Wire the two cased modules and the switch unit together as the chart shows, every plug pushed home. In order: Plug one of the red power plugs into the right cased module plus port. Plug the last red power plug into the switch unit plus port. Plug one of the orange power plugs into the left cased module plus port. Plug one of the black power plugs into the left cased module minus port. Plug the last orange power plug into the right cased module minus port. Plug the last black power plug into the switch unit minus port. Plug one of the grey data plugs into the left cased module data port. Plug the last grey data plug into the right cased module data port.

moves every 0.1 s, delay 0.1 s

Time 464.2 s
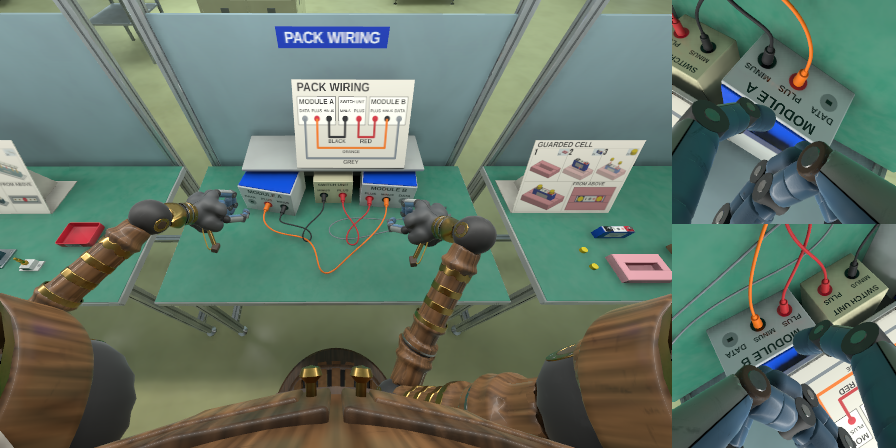C556 R550668365470570565471428563000t500535614i525499679m500492640r475500679e538678243 L417673378536570562465572440000t500465615i524500679m499508639r475501679e346627243 E500556

B506434500
B506436500
R500499498t500500506 Lt500500506 B505440500
Rt500500505 Lt500500507 B505445500
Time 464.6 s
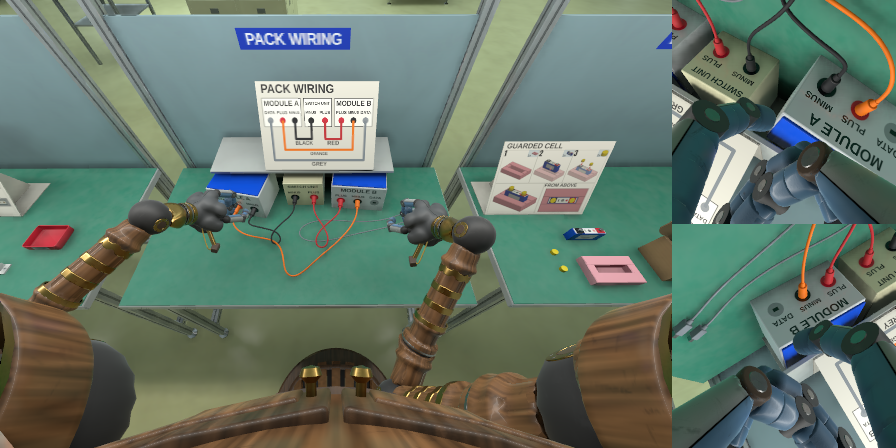C556 R549668365469570565471428563000t500534615i525499679m500492639r475500679e536678243 L416673378536570562465572440000t500466614i524500679m499508639r475501679e345626242 E500556

B505451500
Rt500500506 B504457501
Rt500500507 B503465500
B502474500
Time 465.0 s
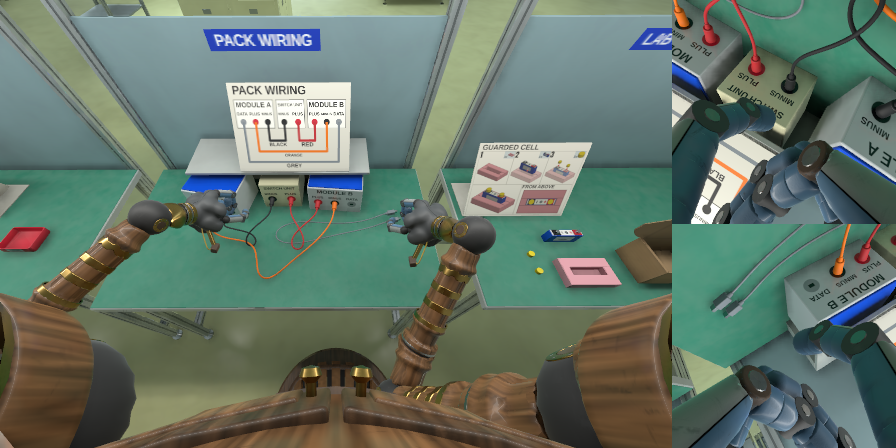C556 R549668365469570565471428563000t500535614i525499679m500492639r475500679e532678242 L416673378536570562465572440000t500465614i524500679m499508638r475501679e341626242 E500556

Lt500501506 B502483500
B501491500
hold
Rt500499506 Lt500500506
